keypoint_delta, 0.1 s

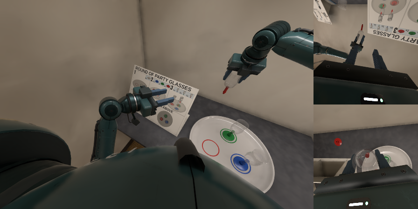R 363 298 421, 13 94 32, 92 0 -39, 53. L 40 287 294, 88 18 44, -45 0 89, 44. Base. Camera 600, 0 76 65, 100 0 0

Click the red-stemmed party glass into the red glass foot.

R500500500508500497492500504 L500500500 B511534500
